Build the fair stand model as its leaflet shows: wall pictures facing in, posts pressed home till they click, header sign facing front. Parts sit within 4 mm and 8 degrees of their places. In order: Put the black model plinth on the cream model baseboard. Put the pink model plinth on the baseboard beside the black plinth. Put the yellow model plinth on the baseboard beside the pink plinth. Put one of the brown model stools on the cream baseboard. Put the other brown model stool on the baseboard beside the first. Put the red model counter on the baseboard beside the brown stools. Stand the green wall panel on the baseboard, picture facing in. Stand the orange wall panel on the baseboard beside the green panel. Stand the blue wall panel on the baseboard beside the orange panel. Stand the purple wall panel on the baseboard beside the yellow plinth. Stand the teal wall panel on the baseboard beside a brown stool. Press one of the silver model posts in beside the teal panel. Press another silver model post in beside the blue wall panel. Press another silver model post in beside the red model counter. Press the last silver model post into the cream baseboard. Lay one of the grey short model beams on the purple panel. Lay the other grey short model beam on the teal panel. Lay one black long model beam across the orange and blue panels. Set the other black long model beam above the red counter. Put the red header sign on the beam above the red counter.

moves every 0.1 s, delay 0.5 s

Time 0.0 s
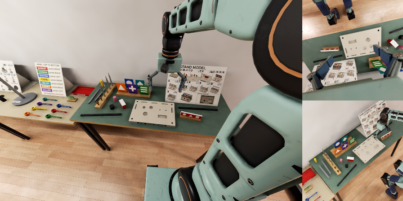C547 R519589354500600500400500509138e533505268

hold
B500501500
B501504500
B501507499
B501511499
B502514499
B503518498
B504521498
B504524498
B504527498
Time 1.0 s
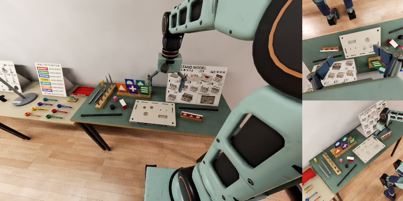C547 R519589354500600499400500509138e533505268

B504530497
B504532497
B505534497
B506535497
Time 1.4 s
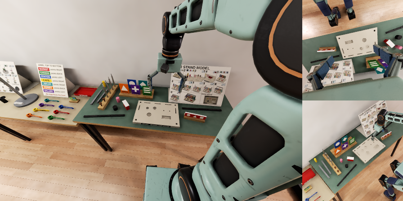C547 R519589354500600500400500509138e533505268

B506536497
B506538496
B505538496
B506539496
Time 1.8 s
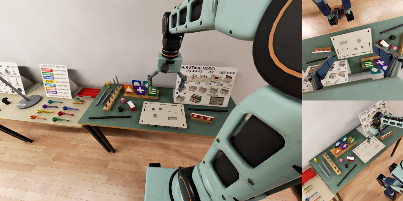C547 R519589354500600499400500509138e533505268

B506539497
B506539497
B506538497
B506537496
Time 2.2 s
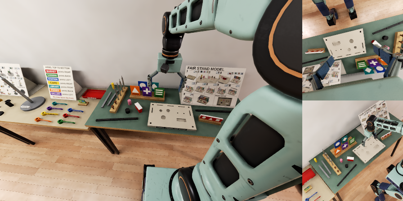C547 R519589354500600499400500509138e533505268

B505535497
B505534497
B505532497
B504530497
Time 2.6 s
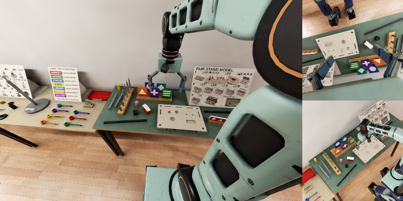C547 R519589354500600499400500509138e533505268

B504527498
B504524498
B503521498
B502518498
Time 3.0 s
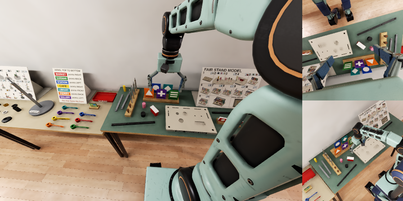C547 R519589354500600500400500509138e533505268

B502515499
B502511499
B502508499
hold
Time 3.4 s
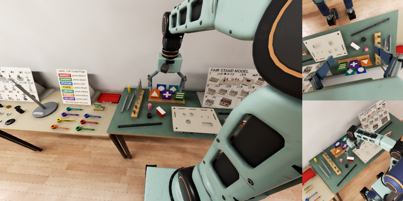C547 R519589354500600499400500509138e533505268

hold
hold
hold
hold
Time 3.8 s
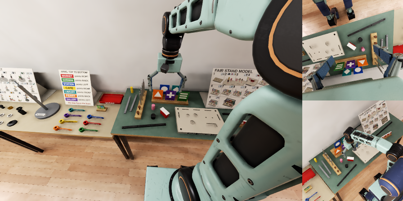C547 R519589354500600499400500509138e533505268

R494495501500500500460
R486492503500500500460
R478500505500500500460
R475512506500500500460
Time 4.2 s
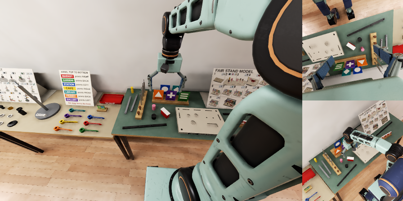C547 R519589354500600499400500509138e533505268

R479526506500500500460
R485537504500500500460
R490550503500500500468
R492559503
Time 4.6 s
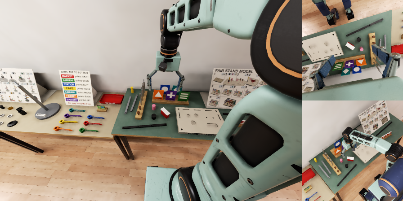C547 R516587354500600500400500509125e532505269

R495564502
R498564501
R500558499
R501548499
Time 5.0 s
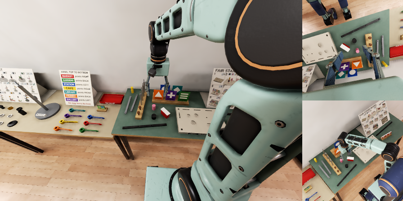C547 R508597357501600499400501509069e530506275

R501535500
R500523501
R500512501
hold
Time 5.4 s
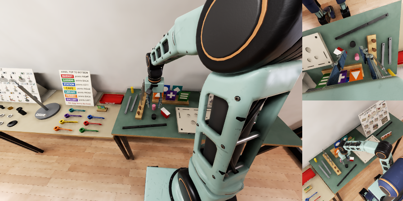C547 R505624358501600499400501509051e527509286

hold
hold
R500508501
R500516501
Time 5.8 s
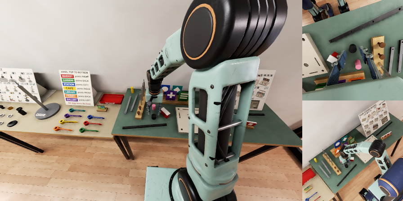C547 R505640358501600499400501509051e525513294

R501518500
R501515499
R500509500
hold
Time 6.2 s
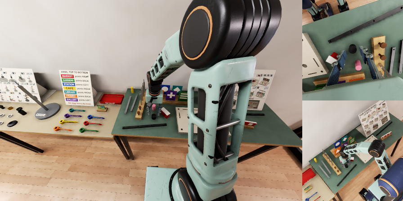C547 R505641358501600500400501509051e525513295

hold
R500499500500501501469
hold
R500500500500500500500
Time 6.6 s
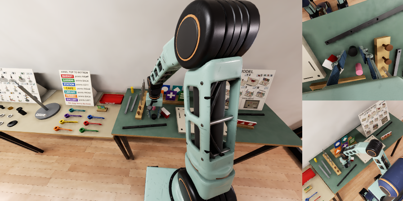C547 R506648358501600499400501509051e524515299

hold
hold
hold
R500499500
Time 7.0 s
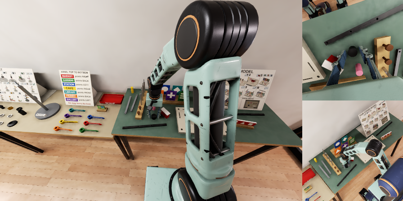C547 R506648358500600499400500510046e524515300

R500494500
R500488501
R501490501
hold
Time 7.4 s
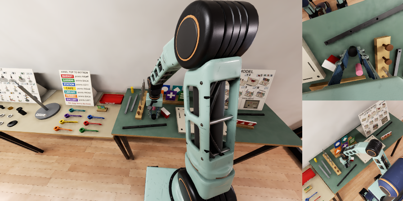C547 R506648358500600499400500509032e524515300

R500500500
hold
R500499500
R502492499
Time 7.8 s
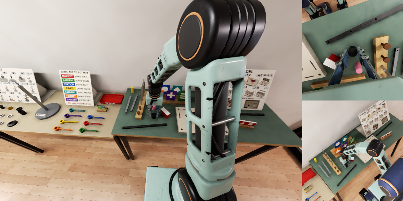C547 R506645358500600500400500509032e524515298

R506484498
R517478495
R530476493
R544478490500500500500
R554481488
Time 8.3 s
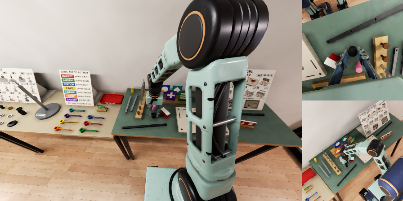C547 R506645358500600499400500509032e524514298

R559485488
R561487488
R562494487
R560503486
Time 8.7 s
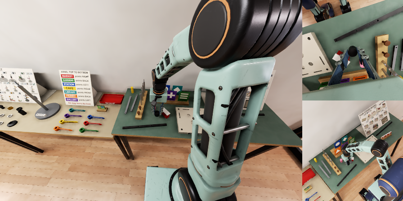C547 R513636356500600500400500509032e528510290

R558510487
R555514488
R544518490
R532521493
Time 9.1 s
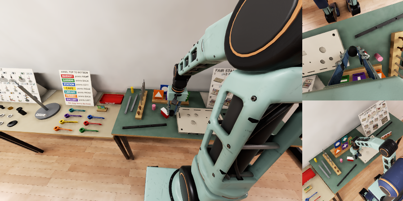C547 R538629351499600500400499509032e535507280

R517521497
R507518500
R501510501
R500503501
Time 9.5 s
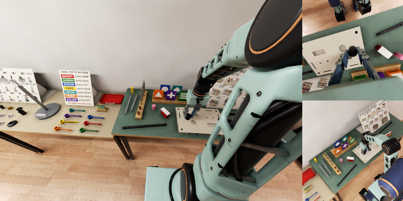C547 R565633344499600500400499509032e542508282

hold
hold
R501501501
R502502503
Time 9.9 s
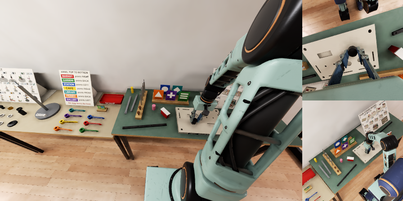C547 R572641343500600499400500509032e544509287

R502503503
R501504501
R500505500
R500505500
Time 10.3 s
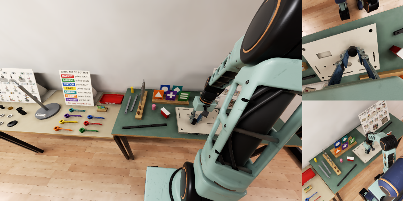C547 R572642343500600500400500509032e544510287

R500504500
hold
hold
hold
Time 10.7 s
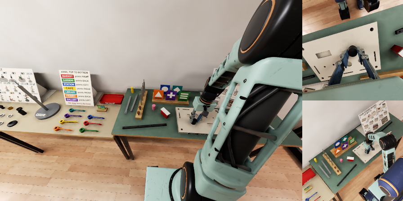C547 R572644344500600500400500509032e545511289

hold
R500501500
hold
R500501500500500500516
R500500500
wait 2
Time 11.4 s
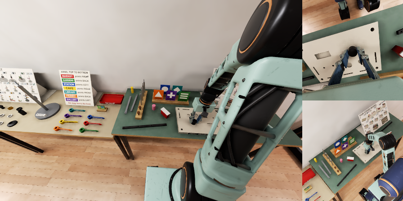C547 R572645344500600500400500509032e545511290

hold
hold
R500491500
R499482500500500500497
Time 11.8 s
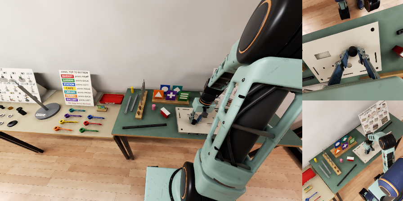C547 R572645344500600500400500509039e545511290

R495476502
R488473504
R477476510
R466480516
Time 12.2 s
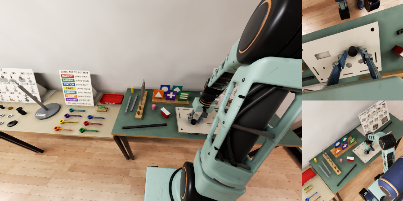C547 R572645344500600499400500509048e545511290

R455485523
R448488527
R445490530
R444493531
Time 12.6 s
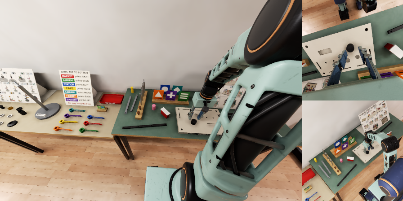C547 R569634345500600500400500509045e542508283

R444499530
R446505528
R447508528
R450510527
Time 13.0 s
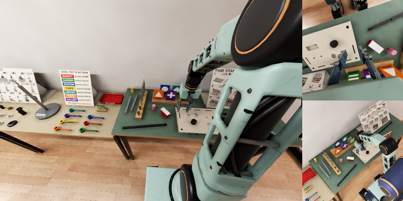C547 R549627356501600499400501509045e538508283

R456514523
R466517518
R479516511
R490514506
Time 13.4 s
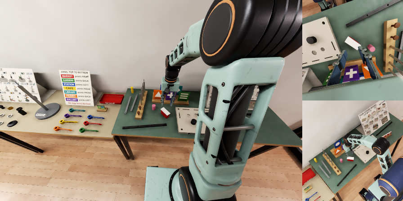C547 R525627369501600499400501509045e532511293

R497508502
hold
hold
hold
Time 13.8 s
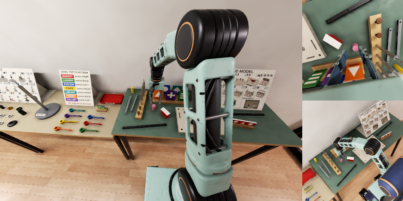C547 R508634378501600499400501509045e525518304

hold
hold
R500510499
R500520499
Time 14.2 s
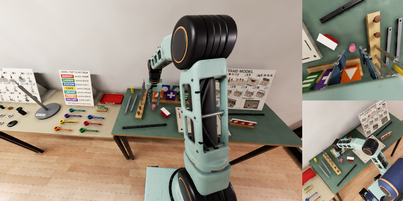C547 R506637379500600499400500509045e524520307

R500522499
R500516499
R500508500
R500503500
hold
